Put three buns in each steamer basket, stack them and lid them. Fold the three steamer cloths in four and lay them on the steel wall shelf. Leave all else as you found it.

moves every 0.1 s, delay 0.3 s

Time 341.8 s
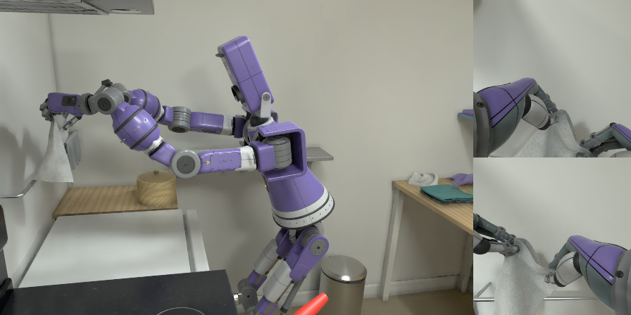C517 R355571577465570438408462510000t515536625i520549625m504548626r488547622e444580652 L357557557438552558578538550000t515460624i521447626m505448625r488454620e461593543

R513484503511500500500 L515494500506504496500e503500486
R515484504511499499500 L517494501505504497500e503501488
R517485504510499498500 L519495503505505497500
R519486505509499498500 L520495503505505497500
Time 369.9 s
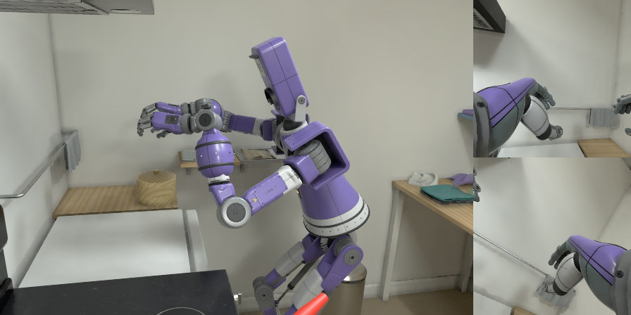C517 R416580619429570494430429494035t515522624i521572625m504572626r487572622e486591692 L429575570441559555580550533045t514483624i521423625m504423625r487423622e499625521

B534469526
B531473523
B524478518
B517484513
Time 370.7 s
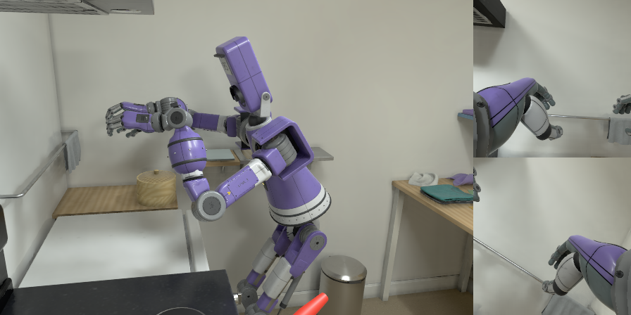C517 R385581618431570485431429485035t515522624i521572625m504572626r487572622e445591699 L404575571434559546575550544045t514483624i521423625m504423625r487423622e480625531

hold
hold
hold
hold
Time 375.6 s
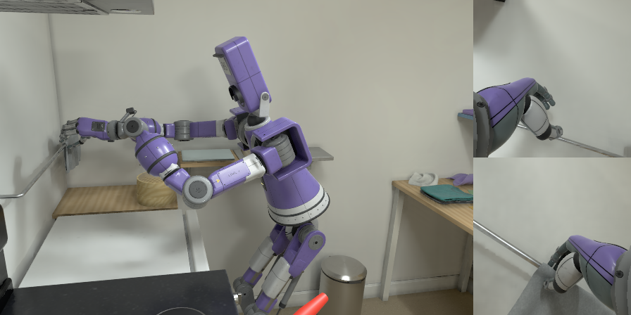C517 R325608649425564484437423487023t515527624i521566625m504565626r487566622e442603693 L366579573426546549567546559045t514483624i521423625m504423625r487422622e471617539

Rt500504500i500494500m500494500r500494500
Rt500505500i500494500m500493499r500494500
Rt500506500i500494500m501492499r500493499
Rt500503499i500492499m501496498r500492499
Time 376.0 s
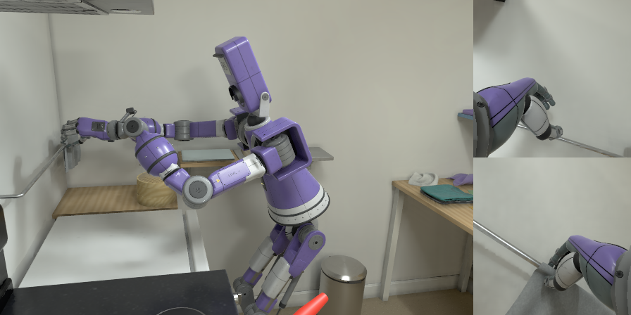C517 R325608649425564484437423487012t515532624i521559626m504558626r487559622e442603693 L366579573426546549567546559045t514483624i521423625m504423625r487422622e471617539

Ri500491498r501496498
Rt500507498i500493498m500495497r501495498
Rt500512498m500493498r501494498
Rt500514497i499492497m500493498r501496498 L500500501
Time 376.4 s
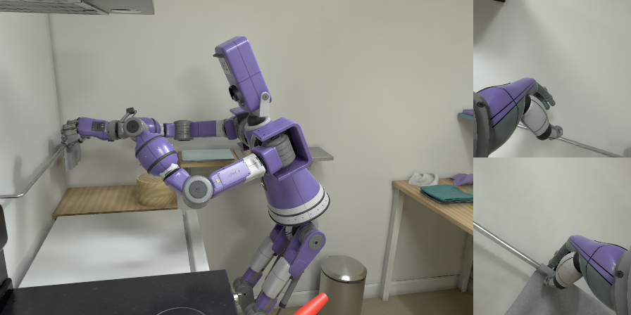C517 R325607649425564484437423487011t515530626i521556627m504556627r486556624e442603693 L366579573426546549567546559045t514483624i521423625m504423625r487422622e471617539

Rr501495498
hold
Rr501495498
hold
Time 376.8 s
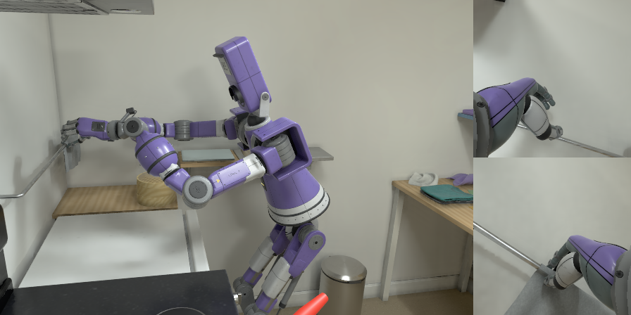C517 R325607649425564484437423487010t515531626i522555627m504556628r487556624e442603693 L366579573426546549567546559045t514483624i521423625m504423625r487422622e471617539

hold
hold
hold
hold
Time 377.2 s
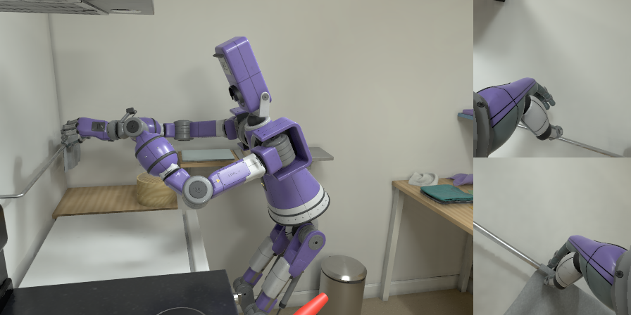C517 R325607649425564484437423487009t515531626i522556627m503556628r487556623e442603693 L366579573426546549567546559045t514483624i521423625m504423625r487422622e471617539

hold
hold
hold
hold
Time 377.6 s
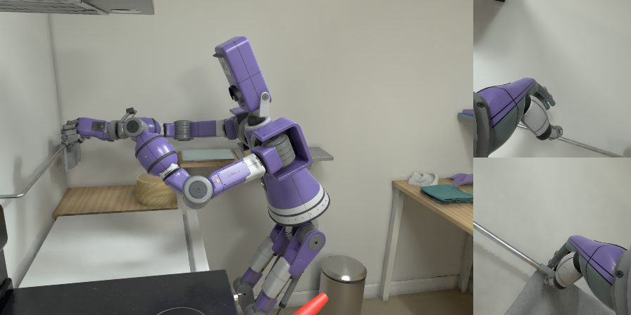C517 R325607649425564484437423487009t515531626i522556627m503556628r487556623e442603693 L366579573426546549567546559045t514483624i521423625m504423625r487422622e471617539

R501502501t501521493i498487495m501490495r501494497
R501501501t503531488i498481492m501487494r501493497
R502500501500501500500t504537483i498477489m501485492r501492496
R504500501t504537483i496478490
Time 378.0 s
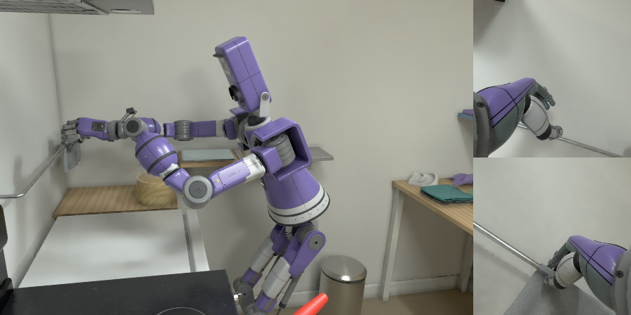C517 R325607649425564484437423487009t515531626i522556627m503556628r487556623e442603693 L366579573426546549567546559045t514483624i521423625m504423625r487422622e471617539

R505499501
R505498502t504537483i497477490
R505497502
R506496503
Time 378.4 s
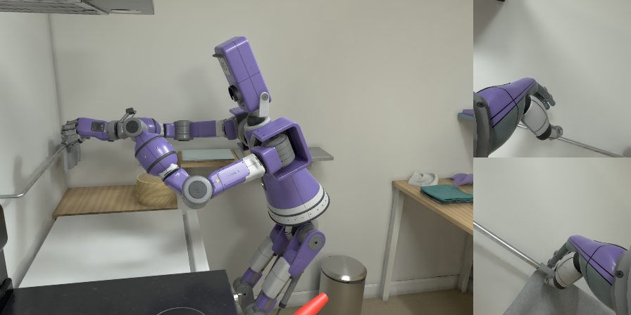C517 R325607648425564484438423486008t515532625i522555627m501555627r487556623e442603694 L366579573426546549567546559045t514483624i521423625m504423625r487422622e471617539

R507495503t504538483 L502499500
Rm505484492
R508494503
R509493503t504538483i496476489
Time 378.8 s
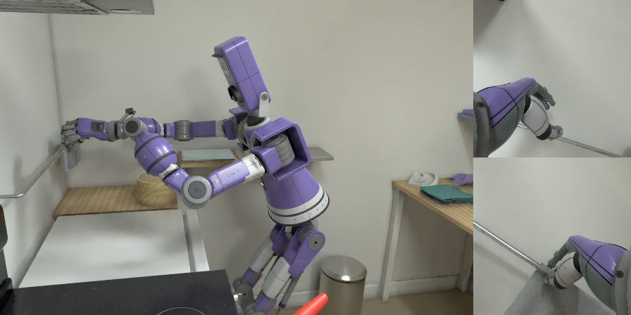C517 R325607648425564484437423486008t515532625i522555627m500556627r487557623e443603694 L365579573426546549567546559045t514483624i521423625m504423625r487422622e471617539

R509493502i496475489r501492497
R509493502
R508494502
R503500503t504530486i497482492m498489495r501497499
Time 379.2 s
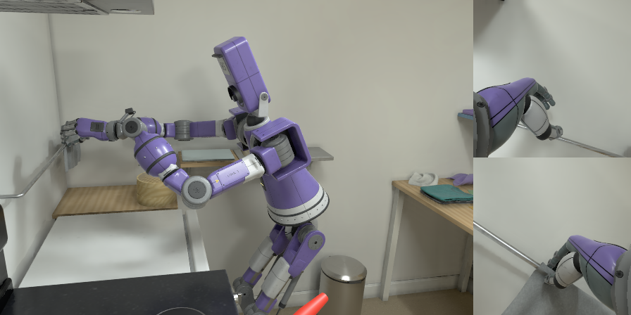C517 R325607649425564484437423486009t515533625i523556627m507557628r487557623e443603695 L365579573426546549567546559045t514483624i521423625m504423625r487422622e471617539

R500501501t504531485i497481491
R502499501t504532484m499489494r500498500
Ri497480490m502488494
R502498500
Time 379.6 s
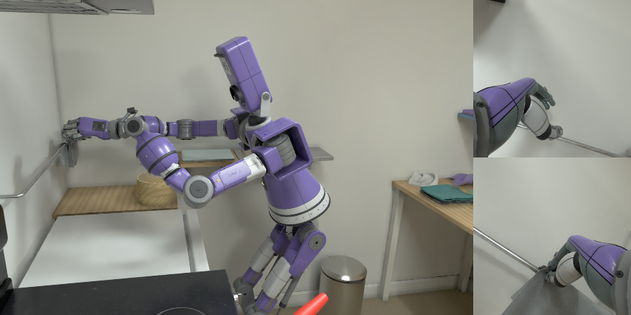C517 R328604650425564484437423487000t515538624i522551626m506551626r488549620e444602697 L367579573426546549567546559045t514483624i521423625m504423625r487422622e471617539

R502498500r500498499
R502498500t504533484
hold
hold
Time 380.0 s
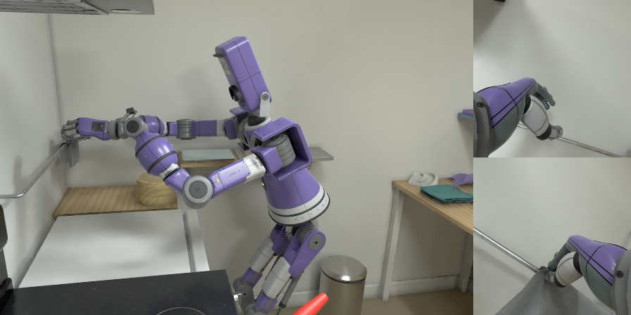C517 R329604650425564484437423487000t515538624i521551626m508550626r488548620e444602698 L366579573426546549567546559045t514483624i521423625m504423625r487422622e471617539

hold
hold
hold
hold
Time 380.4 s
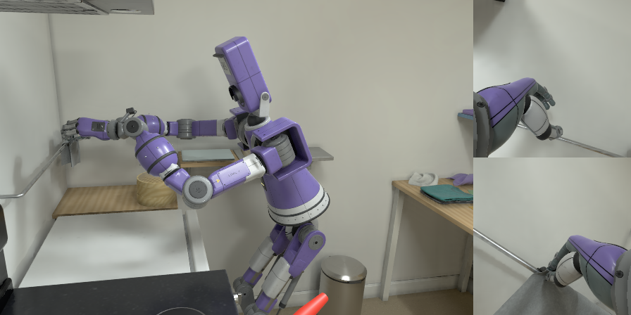C517 R330603650425564484437423487000t515539624i520551626m508550626r488546619e445602699 L366579573426546549567546559045t514483624i521423625m504423625r487422622e471617539

hold
hold
hold
hold
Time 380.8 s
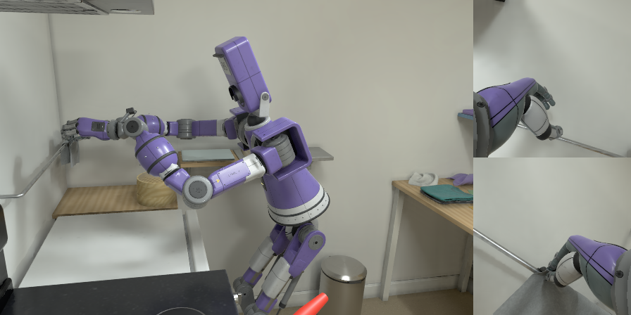C517 R330603650425564484437423487000t515539624i520551626m508550626r488546619e445602699 L366579573426546549567546559045t514483624i521423625m504423625r487422622e471617539

hold
hold
hold
R500498498499500499500
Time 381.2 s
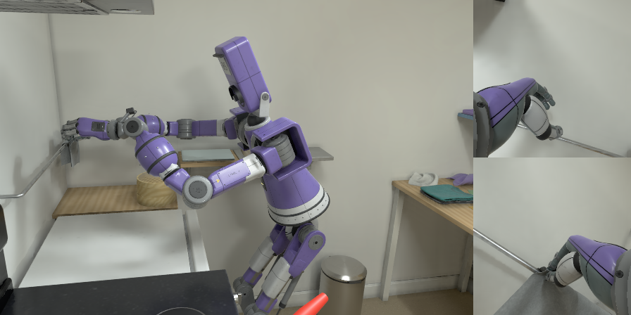C517 R330603650425564484437423487000t515539624i520551626m508550626r488546619e445602699 L366579573426546549567546559045t514483624i521423625m504423625r487422622e471617539

R500496496498499499500
R500492493497499499500e498492499
R500491492495499499500t504532484
R500488490494498498500
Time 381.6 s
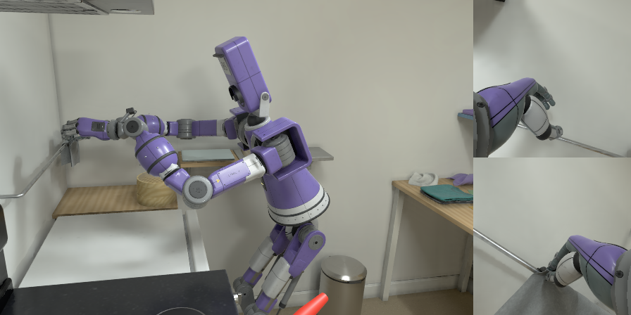C517 R330603650425564484437423487000t515539624i520551626m508550626r488546619e445602699 L366579573426546549567546559045t514483624i521423625m504423625r487422622e471617539

R500486488493498497500
R501486486493498497500
R501488485493498497500
R501487486493498498500
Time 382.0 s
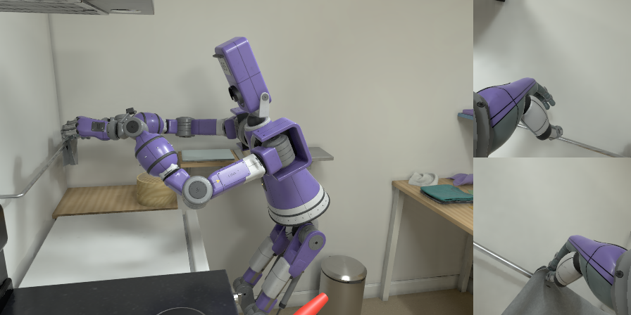C517 R330600646427565478436424491000t515539624i520551626m508551626r488546619e444599698 L366579573426546549567546559045t514483624i521423625m504423625r487422622e471617539

R501487486493498498500
R501488486493498497500
R502487485493498497500
R502487485493498498500
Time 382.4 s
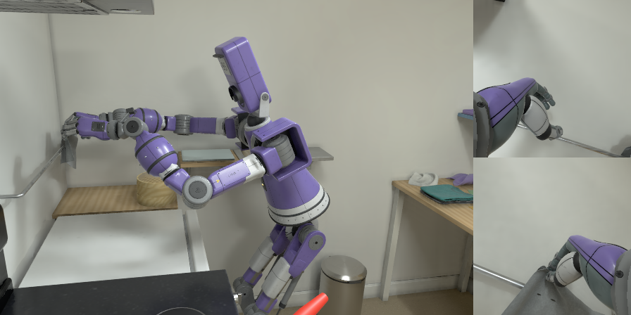C517 R330594640430565470432426497000t515539624i520551626m508551626r488546619e442596695 L366579573426546549567546559045t514483624i521423625m504423625r487422622e471617539

R502489484494498498500
R501489484495499498500
R501488484495499498500
R502489483495498498500
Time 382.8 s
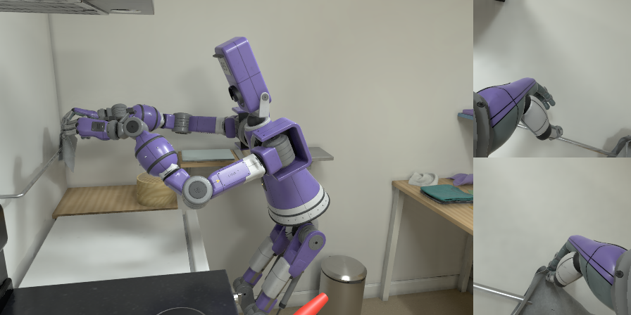C517 R331589634434564461430429502000t515539624i520551626m508551626r488546619e441594692 L366579573426546549567546559045t514483624i521423625m504423625r487422622e471617539

R502491484495498498500e497493492
R503492483495499498500e497493492
R503491483495499498500e497495492
R503492483495499498500e497497490
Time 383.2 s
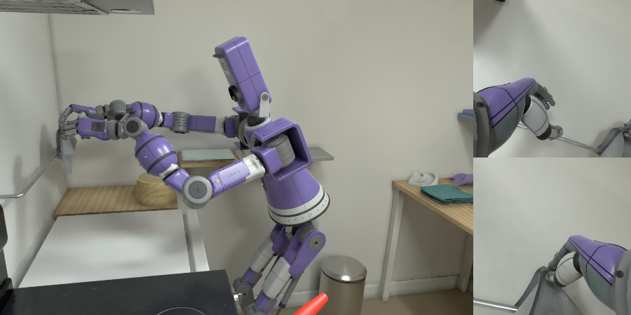C517 R332584627437564455427432505000t515539624i520551626m508551626r488546619e439592688 L366579573426546549567546559045t514483624i521423625m504423625r487422622e471617539

R503490483495499498500e497496489
R503488482495498498500e497495489
R503492482495498497500
R503490483495499498500
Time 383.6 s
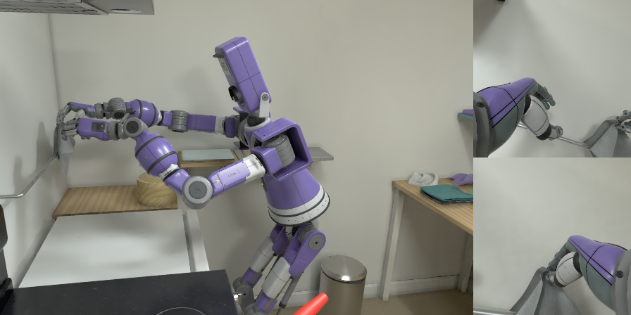C517 R334581620440562450425435509000t515539624i520551626m508551626r488546619e438590685 L366579573426546549567546559045t514483624i521423625m504423625r487422622e471617539

R504488483495499498500
R503491483496499498500
R503491483495499498500
R503493485496499498500
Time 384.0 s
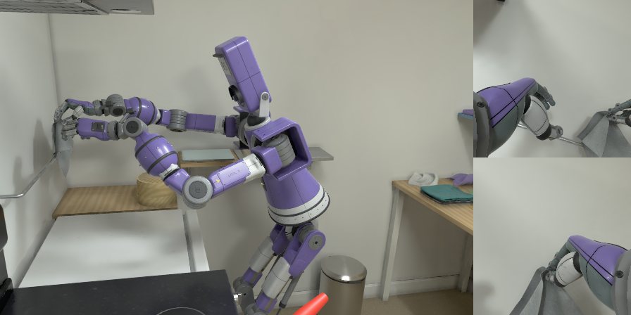C517 R335576612443560444422438512000t515539624i520551626m508551626r488546619e437588680 L366579573426546549567546559045t514483624i521423625m504423625r487422622e471617539

R502493488496499499500
R501494492497499499500
R501497494
hold
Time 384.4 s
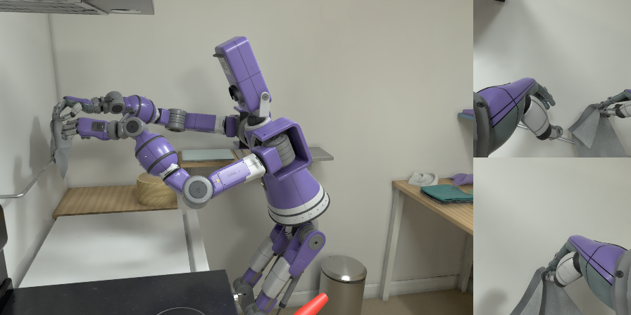C517 R337573605446559439420442514000t515539624i520551626m508551626r488546619e436587676 L366579573426546549567546559045t514483624i521423625m504423625r487422622e471617539

R500500499
hold
hold
hold
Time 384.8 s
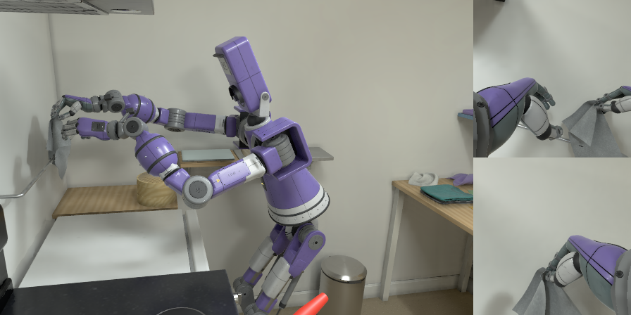C517 R338571602447558437419443515000t515539624i520551626m508551626r488546619e436586674 L366579573426546549567546559045t514483624i521423625m504423625r487422622e471617539

hold
hold
hold
hold
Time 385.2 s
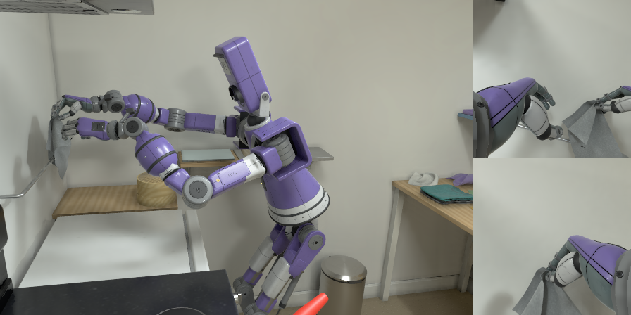C517 R338571602447558437419443515000t515539624i520551626m508551626r488546619e436586674 L366579573426546549567546559045t514483624i521423625m504423625r487422622e471617539

hold
hold
R500501498 L500500498501500500500
R501503496502501501500 L501501496
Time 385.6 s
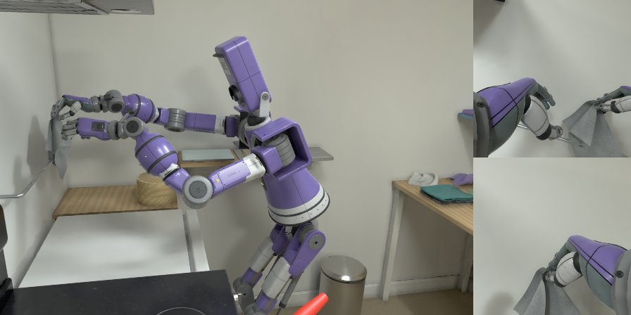C517 R338571602447558437419443515000t515539624i520551626m508551626r488546619e436586674 L366579573426546549567546559045t514483624i521423625m504423625r487422622e471617539

R501506493504501502500 L501502494
R502508491505502502500 L501502492501500500500
R502511489506503502500 L501501490
R503513487508503503500 L501501488501500500500
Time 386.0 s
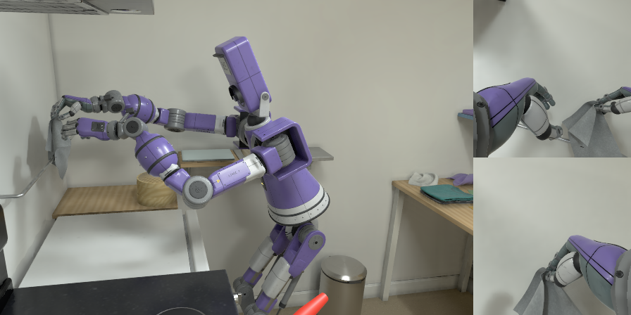C517 R338572602447558438420442515000t515539624i520551626m508551626r488546619e436587673 L366579572426545549567545559045t514483624i521423625m504423625r487422622e471617539

R503514487508503503500 L502501488501500500500
R503514487508503504500e499503493 L502502487502500500500
R502515487509503504500 L502502487
R502514487509503503500 L502502487502500500500
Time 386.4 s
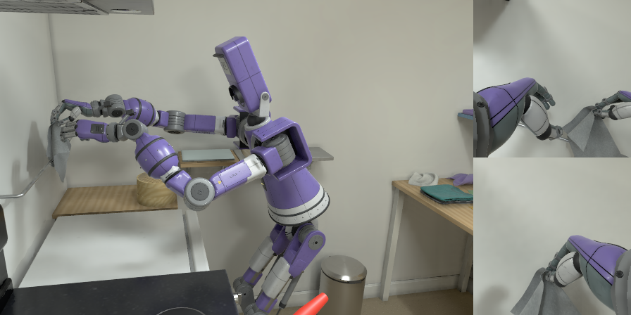C517 R339576598443561445422438512000t515539624i520551626m508550626r488546619e436589671 L367579569426545550567545560045t514483624i521423625m504423625r487422622e473618537

R503515487508503502500 L503502487
R503516487508503503500 L503502486502500500500
R503516486509503503500 L503502486
R502514486509502502500 L502502486501500500500
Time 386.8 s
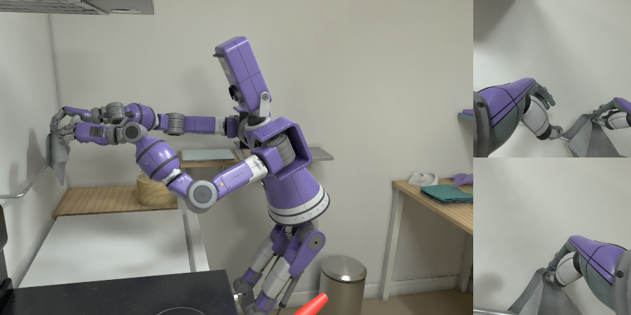C517 R340582593437564455427433508000t515539624i520551626m508550626r488546619e436590667 L368580564426543551567543561045t514483624i521423625m504423625r487422622e475619534

R502513486509502502500 L502501485502500500500
R502514487509502503500 L502501485
R502513488508502502500 L502501487502500500500
R502511489507501502500 L502502489e506499491
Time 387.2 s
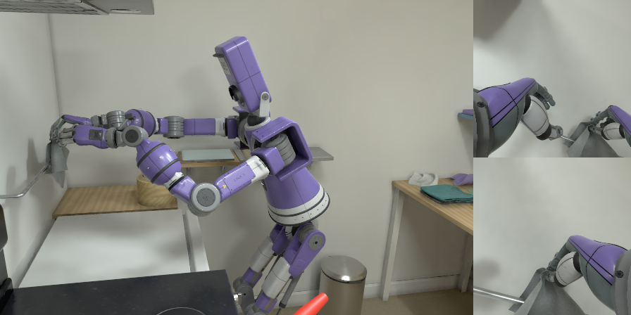C517 R341588588433566466430429502000t515539624i520551626m508550626r488546619e436592662 L369581558426542552567542561045t514483624i521423625m504423625r487422622e477620531

R501508493505501501500 L502502492
R501506495503501501500 L502501494
hold
R500501500501500500500
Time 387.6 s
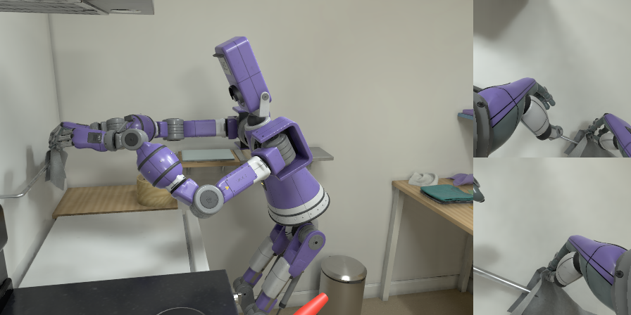C517 R342593583430567475432427495000t515539624i520551626m508551626r488546619e436593657 L370581552426541553567541563045t514483624i521423625m504423625r487422622e479620528

hold
R500500500
hold
hold
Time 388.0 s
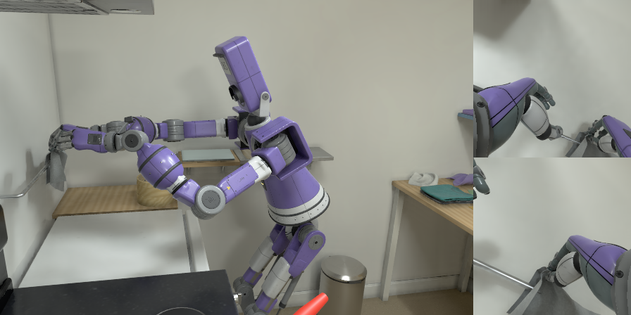C517 R342595582429567478433426494000t515539624i520551626m508551626r488546619e436594655 L371582551425541553567541563045t514483624i521423625m504423625r487422622e480620527

R501498500 L501500501501501500500
R502495501500501499500 L503499501
R504492501501501498500 L505498500500501499500
R505491501502501497500 L507498500500501498500
R506488502502501496500 L509498501501502498500
R507486503502501495500e500485503 L510498502501502498500
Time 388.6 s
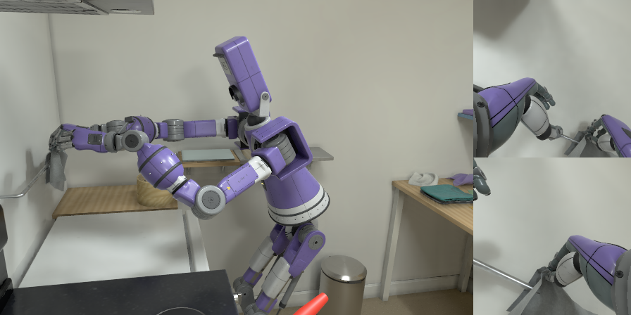C517 R342594582429567478432427494000t515539624i520551626m508551626r488546619e436593655 L371582551426540554567540562045t514483624i521423625m504423625r487422622e481620526

R507485503502501495500 L511497501501502498500
R507484503502501495500 L512496501501503498500
R508484502502501495500 L512497500501503498500
R509485502502501495500 L511498500501503498500
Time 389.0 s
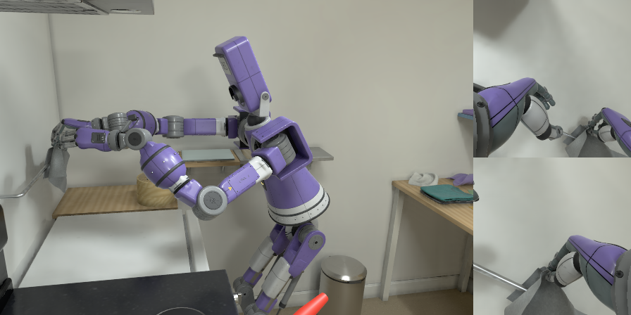C517 R345590583432571481429430493000t515539624i520551626m508551626r488546619e436589656 L375581552428542556569538561045t514483624i521423625m504423625r487422622e482620525

R509486502502501496500 L510497501
R509487502502501496500 L510497502500502498500
R509487503502501495500 L510497502501502498500
R510487503502501494500 L510497501501503498500
